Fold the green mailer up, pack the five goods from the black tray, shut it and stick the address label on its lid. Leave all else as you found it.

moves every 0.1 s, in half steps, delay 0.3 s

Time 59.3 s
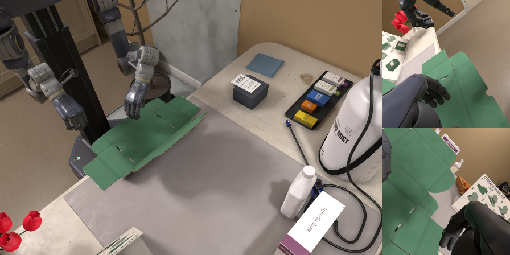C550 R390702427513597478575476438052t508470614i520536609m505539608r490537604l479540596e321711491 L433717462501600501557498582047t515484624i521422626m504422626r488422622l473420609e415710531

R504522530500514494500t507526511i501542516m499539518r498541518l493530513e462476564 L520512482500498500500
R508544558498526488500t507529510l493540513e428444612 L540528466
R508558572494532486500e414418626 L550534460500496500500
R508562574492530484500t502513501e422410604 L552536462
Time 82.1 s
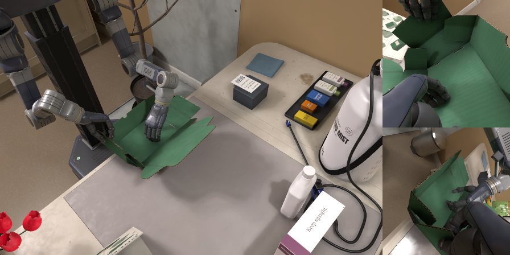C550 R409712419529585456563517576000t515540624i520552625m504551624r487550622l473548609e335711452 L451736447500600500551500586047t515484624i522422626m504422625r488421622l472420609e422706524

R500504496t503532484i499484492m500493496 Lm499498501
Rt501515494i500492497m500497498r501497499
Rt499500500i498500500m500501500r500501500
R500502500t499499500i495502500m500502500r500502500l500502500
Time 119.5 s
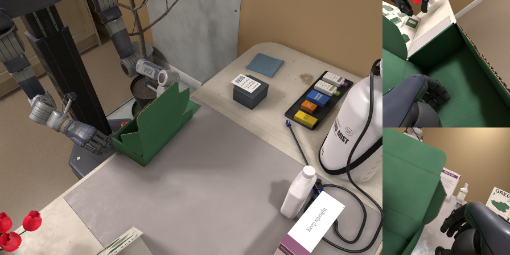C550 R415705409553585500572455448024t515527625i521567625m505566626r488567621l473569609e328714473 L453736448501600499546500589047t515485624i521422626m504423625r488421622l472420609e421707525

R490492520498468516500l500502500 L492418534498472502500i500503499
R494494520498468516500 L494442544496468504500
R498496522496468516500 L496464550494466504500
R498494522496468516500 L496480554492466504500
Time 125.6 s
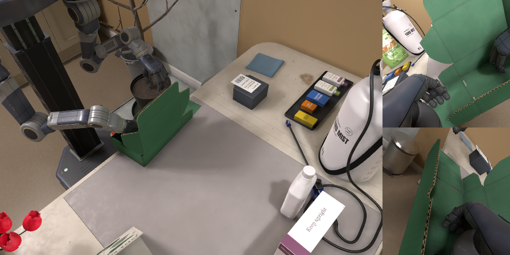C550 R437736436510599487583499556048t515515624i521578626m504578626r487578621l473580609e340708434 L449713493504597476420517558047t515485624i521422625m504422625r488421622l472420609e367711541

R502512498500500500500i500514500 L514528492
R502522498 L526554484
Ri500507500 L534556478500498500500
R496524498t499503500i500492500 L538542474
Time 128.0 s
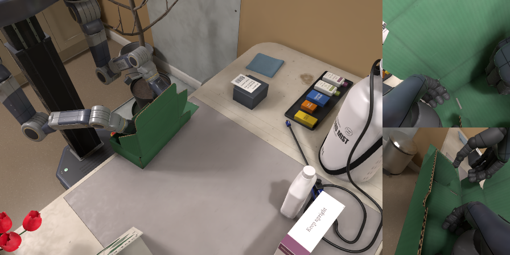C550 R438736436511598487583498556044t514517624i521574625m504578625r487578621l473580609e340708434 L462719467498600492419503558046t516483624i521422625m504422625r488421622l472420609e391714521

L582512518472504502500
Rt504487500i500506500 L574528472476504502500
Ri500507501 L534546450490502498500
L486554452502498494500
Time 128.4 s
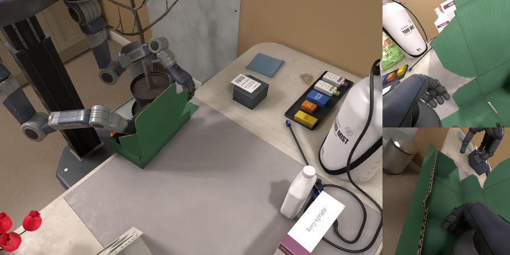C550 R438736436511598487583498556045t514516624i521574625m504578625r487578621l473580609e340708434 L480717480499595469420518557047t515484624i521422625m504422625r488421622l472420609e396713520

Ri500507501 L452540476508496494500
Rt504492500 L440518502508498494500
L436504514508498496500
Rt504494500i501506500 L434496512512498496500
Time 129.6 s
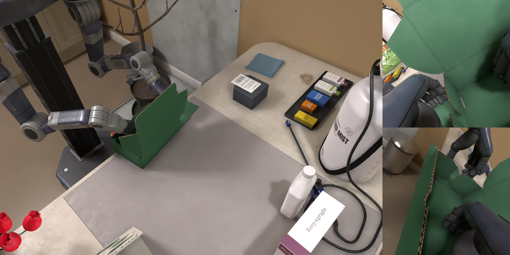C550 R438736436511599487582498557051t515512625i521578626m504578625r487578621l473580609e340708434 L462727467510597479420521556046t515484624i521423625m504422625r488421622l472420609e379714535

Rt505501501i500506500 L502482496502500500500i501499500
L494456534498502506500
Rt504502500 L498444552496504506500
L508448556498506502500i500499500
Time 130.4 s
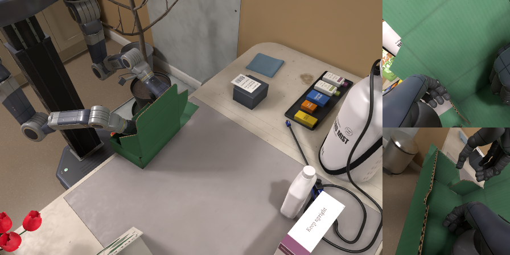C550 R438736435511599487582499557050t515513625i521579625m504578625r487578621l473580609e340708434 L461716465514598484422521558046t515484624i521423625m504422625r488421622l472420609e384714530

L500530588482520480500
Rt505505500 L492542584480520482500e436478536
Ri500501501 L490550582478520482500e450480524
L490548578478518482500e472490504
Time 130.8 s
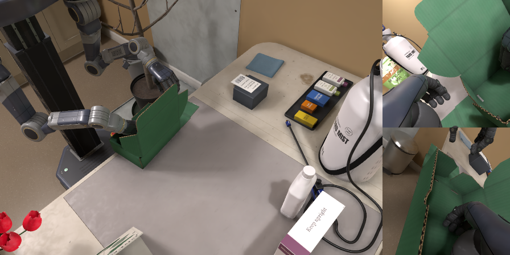C550 R438736435511599487582499557050t515513624i521580625m504578625r487578621l473580609e340708434 L464715484524593473435536567047t515484624i521422625m504422625r488421622l472420609e371712538

Rt505506500 L496528548486510488500
L500508514
Ri500500501
Rt505507500
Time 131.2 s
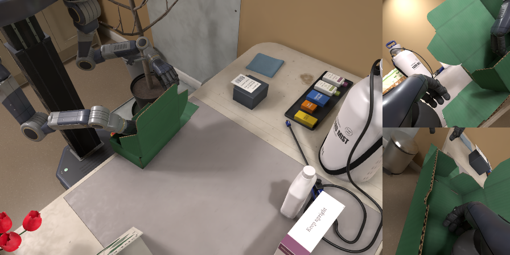C550 R438736435511599487582498557050t515513624i521580625m504578625r487578621l473580609e340708434 L462725502531584455451555568047t515484624i521422625m504422625r488421622l472420609e361708543

Rt505508500
hold
R496524502t505509500i500499500 L500518494498500498500
R496528504 L500548490496498496500
Rt505509500 L508564486494498496500
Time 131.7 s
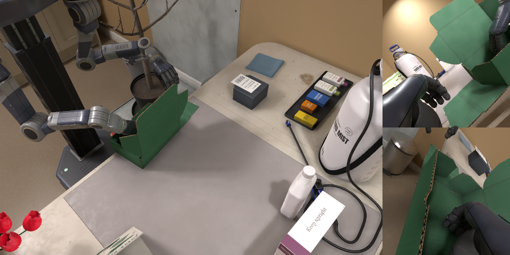C550 R438736435512599487582498557050t515513624i521579626m504578625r487578621l473580609e340708434 L462726504532582453453557568047t515484624i521422625m504422625r488421622l472420609e361709542

Rt506510500 L520560480494498498500
Ri501499500 L532544474
Rt506511499i501498499 L544524468500500498500
R496530502 L540494472
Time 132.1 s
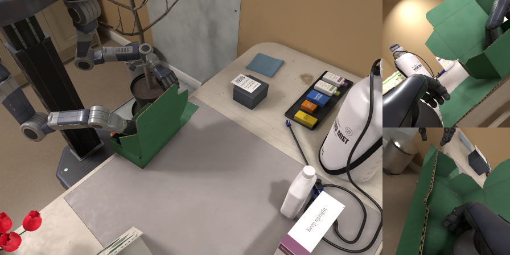C550 R438736436511598487582498557050t514514625i521579626m504578625r487578621l473580609e340708434 L462734502535580451454560565047t515484624i521422625m504422625r488421622l472420609e360708542

Rt506512499 L524456486
Ri500497500 L506432494
L496424494
R496528504t506513499 L490426486
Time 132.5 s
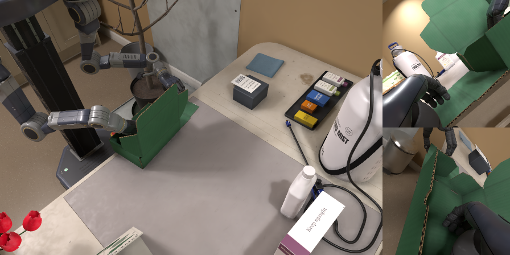C550 R438736435511598486583499556050t515514625i521579625m504578625r487578621l473580609e340708434 L470739496536579450455562564047t515484624i521422625m504422625r488421622l472420609e367711538

Ri500496501 L486428476
Rt506514499 L480432466
L472438460t500498500
Rt506514499i500496500 L468444456500500502500
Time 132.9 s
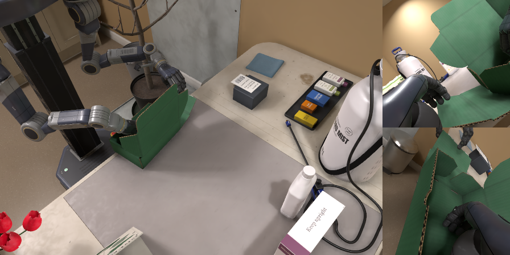C550 R438736435511598486583499556050t515514625i521579625m504578625r487578621l473580609e340708434 L470723494536579450455561564048t515485624i521422625m504422625r488421622l472420609e367711538

L466450450502500502500
Rt506514498 L466460442504500504500t502496500
L466470436506500506500
Ri501496500 L466482432508498506500
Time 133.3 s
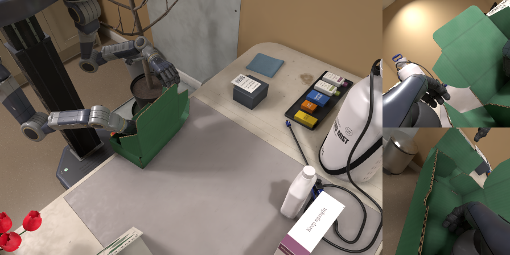C550 R438736436511598487582498556048t515515625i521578626m504578625r487578621l473580609e340708434 L464709486536579450454561565049t513486624i521422625m504422625r488421622l472420609e365710541

Rt505512499 L466494432510490508500t501500500
Rt505511499 L468506438514484512500t500501500
Rt504510499 L478520450518482516500
Rt504509499 L490530466520480518500t500501500
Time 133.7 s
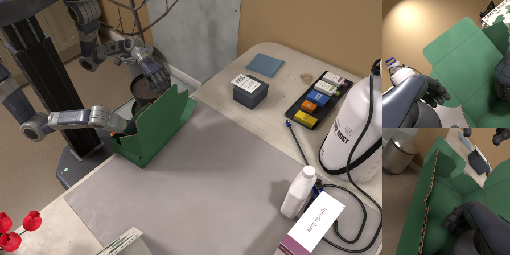C550 R438736436511598487582498556045t516518624i521578625m504578625r487578621l473580609e340708434 L456703473533583454452556567045t515483624i521422625m504422625r488421622l472420609e367710543

Rt504508499 L498536476522480522500
L502534484524480524500
Rt503507500i500495500 L504532492524482524500
Rt503506500 L506530496522482524500
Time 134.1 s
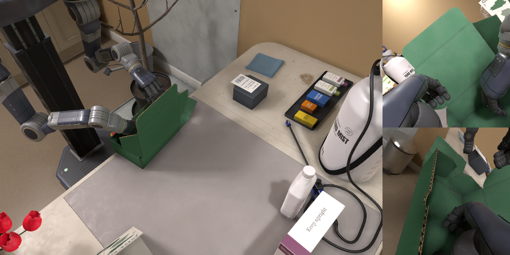C550 R438736436511598487583498556044t516519624i521578626m504578625r487578621l473580609e340708434 L450706462528591469438542566046t515483624i521422625m504422625r488421622l472420609e374712541

Rt503505500 L508528500520482524500
L508518502514486520500
Rt503504500
Rt502504500 L502502500502498502500
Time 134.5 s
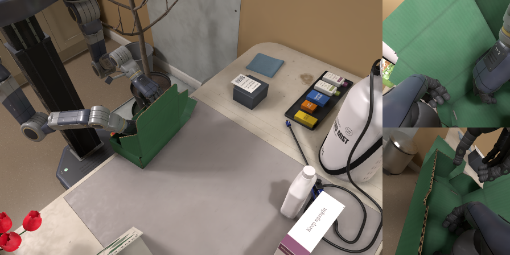C550 R438736436511598487583498556044t516519624i521578626m504578625r487578621l473580609e340708434 L450714461514598489423518561046t515484624i521422625m504422625r488421622l472420609e384714531

Rt502503500
hold
Rt502502500i501497499 L506494512498508496500t500498500i500501500r500502500l500502500
L518480530496522490500t500491499i500504500m500502500
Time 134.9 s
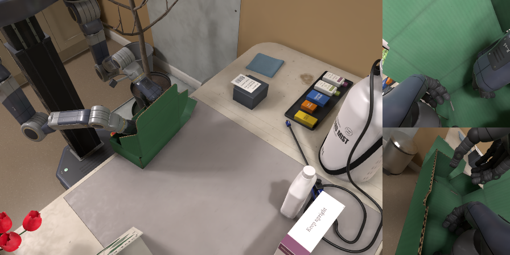C550 R438736436511599487583498556044t516519624i521577626m504578625r487578621l473580609e340708434 L451716461506600496418507557046t515484624i521422625m504422625r488421622l472420609e388714526

Rt502501500 L526470542494532486500t500497500i500501500m500501500
Rt502501501 L528468546494534484500t501490499i500505500m500503500
Rt502500501i500498500 L528472546492534484500t500504500i500499500m500501500
Rt501500501 L524482546490532484500
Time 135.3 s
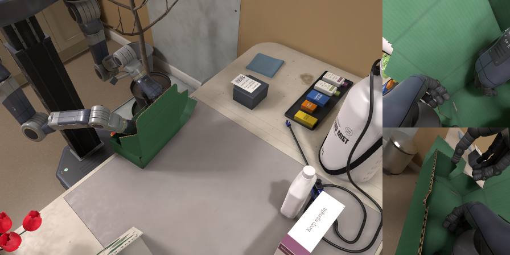C550 R438736436511599487583498556044t516519624i521577625m504578625r487578621l473580609e340708434 L453714464509599494423510563043t515481624i521424625m504422625r488423622l472421609e387714528

L522494546490532484500t499506501i500498500
Rt501499501i500499501 L518504544490532482500
Rt502498501i501499501 L516508542488532482500
L516508544488530484500
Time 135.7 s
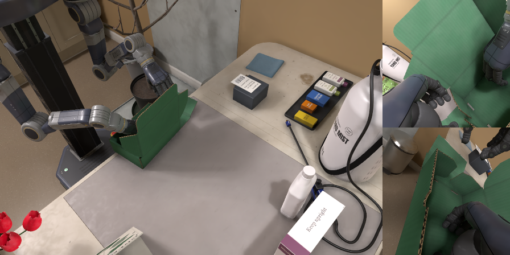C550 R438736436511599487583499556044t515518624i521576625m504578625r487578621l473580609e340708434 L459708474518597484443523579039t515479624i521425625m504424625r488423622l472421609e385714529

Rt502498501i501500501 L516508546488530484500
Ri501501501 L518508544488532482500
Rt501497501 L520506542486532482500
Ri501502500 L520508542486532484500
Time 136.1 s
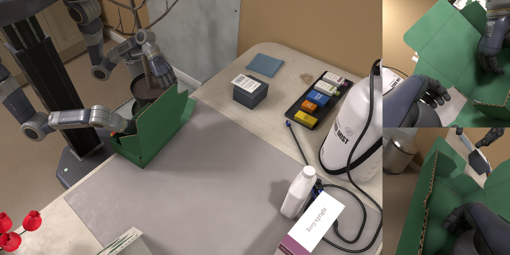C550 R438736436511598487583498556044t515518624i521576625m504578625r487578621l473580609e340708434 L463709484525592471467537587042t515482625i521424625m504424625r488423622l472421609e382714529

Rt501496501i501503500 L522512542488530484500
L524516538486530486500
Ri501503500 L524518532484532488500
Rt501495500 L522522528484532490500
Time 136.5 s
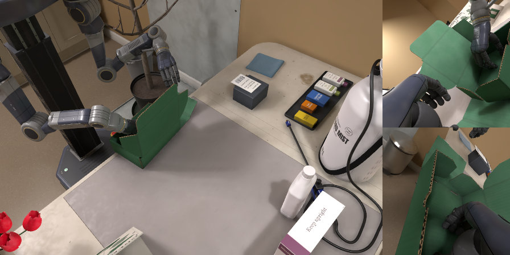C550 R438736436511598487583498556044t515518625i521575626m504578625r487578621l473580609e340708434 L467710493528585455494549587042t515482625i521424625m504424625r488423622l472421609e390714526

Rt501494500i501504500 L522524524484530492500e562486518
L522524520484528494500e546488548
L518526516486526496500e536488566
Rt501494501i501505501 L512538510484526498500e530486566
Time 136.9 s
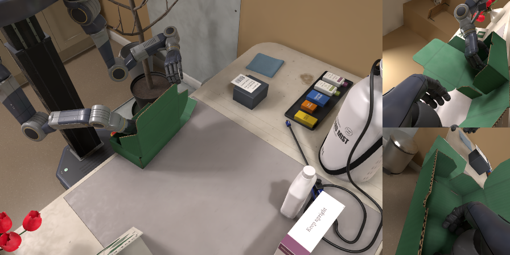C550 R438736436511599486583499556044t515518625i521576625m504578625r487578621l473580609e340708434 L472714500524575438519559579042t515482625i521424625m504424625r488423622l472421609e403712524

L506548500484524500500e528484556
Rt501493501i501506501 L492548482490514500500e504496526
L478542464496504500500
Ri501507501 L472538454498500502500
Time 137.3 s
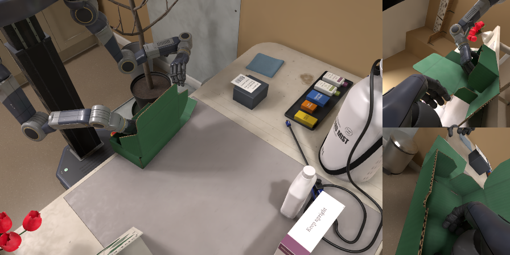C550 R438736436511598487583498556045t515517624i521576625m504578625r487578621l473580609e340708434 L476720503511565425537567564042t515482625i521424625m504424625r488423622l472421609e412709536

Rt501493501 L474534458
Rt501492501i501507501 L484522476
Ri501508501 L494506492
hold
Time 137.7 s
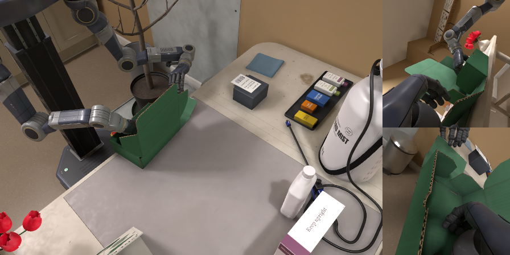C550 R438736436511599487583498556044t515517624i521576625m504578625r487578621l473580609e340708434 L472729497506561421540571558042t515482625i521424625m504424625r488423622l472421609e410710538

Rt500491501
Ri501509501 Lt500495500i500504500m500503500r500505500l500505500
Rt500490501 Lt500494500m500504500r500506500l500506500
Lt500494500i500504500m500504500l500506500
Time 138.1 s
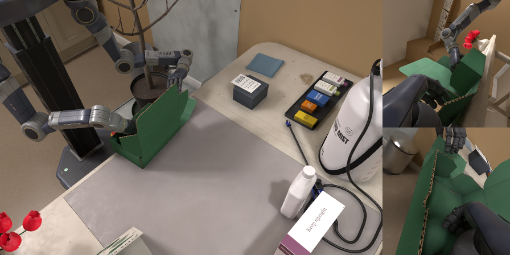C550 R438736436511598487583498556045t515517624i521576625m504578625r487578621l473580609e340708434 L470732494506561421540571558042t515482625i521424625m504424625r488423622l472421609e408710537

Ri501509500 Lt500495500i500504500m500504500r500506500l500505500
Rt501489500 Lt500496500i500504500m500504500r500506500l500505500
Lt500495500i500504500m500504500r500506500l500505500
Lt500495500i500504500m500504500r500506500l500505500
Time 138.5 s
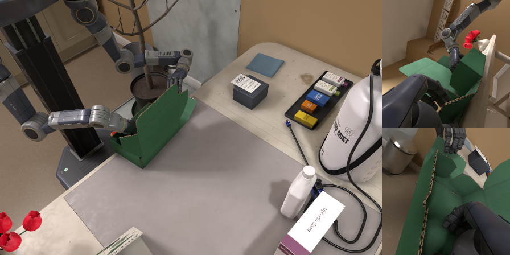C550 R438736436511599487583498556045t515517625i521577626m504578625r487578621l473580609e340708434 L470732494506561421540571558032t515476625i521428625m504428625r488429622l472428609e408710537

Ri500505501 Lt500495500i500504500m500504500r500506500l500505500
Ri500504501 Lt500495500i500504500m500504500r500506500l500505500
Lt500495500i500504500m500504500r500506500l500505500
Lt500495500i500504500m500504500r500506500l500505500
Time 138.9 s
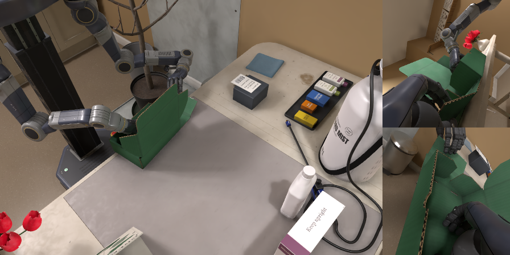C550 R438736436511599487583498556048t515516624i521580625m504578625r487578621l473580609e340708434 L470732494506561421540571558022t515471625i521433625m504433625r488436622l472434609e408710537

Ri500503500 Lt500495500i500504500m500504500r500506500l500505500
Lt500495500i500505500m500504500r500506499l500505500
Rt502490501 Lt500495500i500505500m500504500l501505500
Ri500502501 Lt500495500i500505500m500504500l501505500
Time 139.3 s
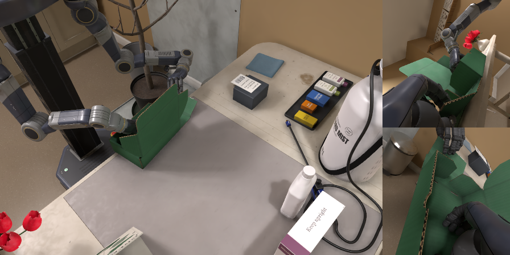C550 R438736436512599487582498557048t514516624i521580626m504578625r487578621l473580609e340708434 L470732494506561421540571558011t515465625i521438625m504438625r488444622l472440609e408710537

Lt500495499i500505500m500504500r500501500
Lt500499499i500501500m500504500l500502500
Ri501502500 Lm500504500
Ri501501500 Lm500505500
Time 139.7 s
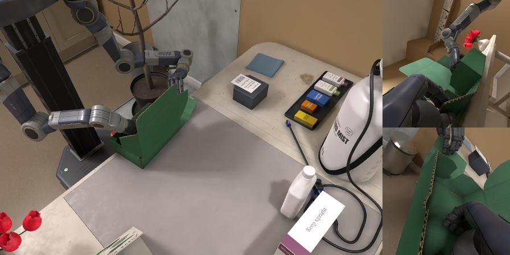C550 R438736437511599487582498557048t514516624i521579626m504578625r487578621l473580609e340708434 L470732494506561421540571558002t515460625i521443626m504443625r487448621l473446609e408710537

Rt503490500 Lt501491497i499506498m500500499r500502500l500501500
Lt502477491i499512496m500503498
Lt504465483i499518492m500506496
Lt504464481i499520491m501508496r501506497
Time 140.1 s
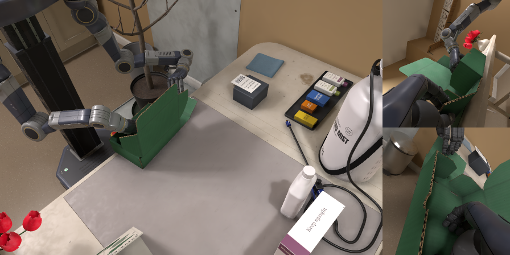C550 R439736436511598487582498557048t515516624i521579626m504578625r487578621l473580609e340708434 L470732494506561421540571558001t515462625i521444626m504447626r487449622l473447609e408710537

Rt503491501i500500499
L496500500r501507497
Ri500499500
L498500498
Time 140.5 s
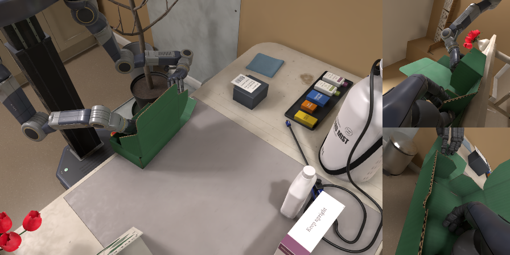C550 R439736436512599487582497557048t515515624i521579626m504578625r487578621l473580609e340708434 L470732494506561421540571558000t516458624i521445625m504446625r487449622l473448609e408710537

Rt503491501i500498501
hold
Rt503492501 L496490496508500496500
Ri500498500 L492474490520500488500
L488464484526498482500
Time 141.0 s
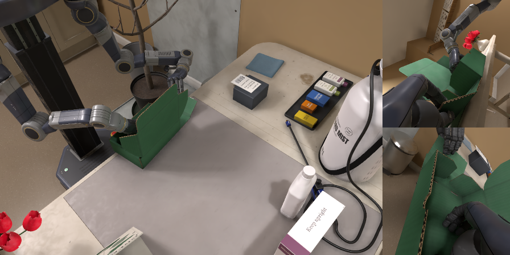C550 R439736437511598487582498557048t515515624i521579625m504578625r487578621l473580609e341708434 L470732494506561421540571558000t515458624i517446625m505446625r487449622l473448609e408711537

L488464484526498482500
Rt504493500i500497500 L488466484526498484500
L486470482524500484500
L486470480522500484500
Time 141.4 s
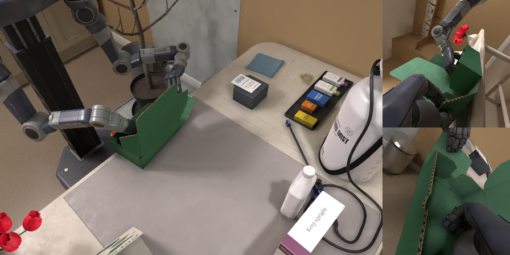C550 R439736437511598487582498557048t515515625i521579625m504578625r487578621l473580609e340708434 L469727493513571431547557567000t515458624i517446625m505447625r487449622l473448609e405712536

L484470478522500486500
L484472476520498486500t503466481
Rt504494501i500497500 L484470476518498488500
Rt504495501 L482470474516500488500i502517492r502509495l500502499
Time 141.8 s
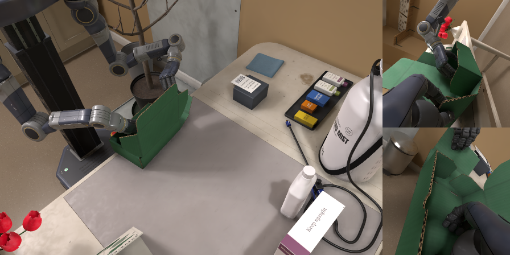C550 R439736437511599487582498557049t515515624i521579625m504578625r487578621l473580609e340708434 L466721489522580445553537576000t515459624i517447625m505447625r486449622l473448609e402712534

Rt504498501 L480466472518500486500
L474472466520500486500i501515493r503511495
R492528500t505504501i500502501 L472478460522500486500i496513494m499510495r501502499
Rt505506500 L476484468518500490500t507476486i496511494r500497501l500499500
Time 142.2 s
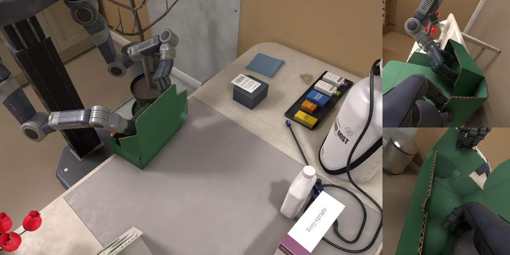C550 R438736436511598487583498556053t514509624i521575625m504578625r487578621l473580609e340708434 L463715485531585457556520580000t513459624i521448625m505447625r486448623l472449609e401713534

Rt505508500i500503501 L490496486508498494500
Rt506509500i500504501 L500504498502500498500t507478487
Rt506510500 Lt505482489i496509496
Rt506511500 Lt504488493i496507497
